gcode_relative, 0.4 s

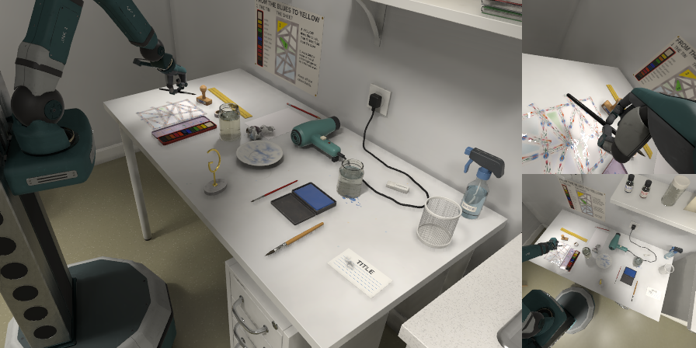R 455 376 82, 2 3 -100, 75 66 4, 0, tips 18 36 106, 19 54 108, 7 45 65. Base. Camera 255 -1044 717, 28 76 -58, 94 -34 1

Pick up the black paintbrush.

G91 G1 X-8.4 Y-77.7 Z-38.5 A-0.8 B1.1 C-6.7 S0.6
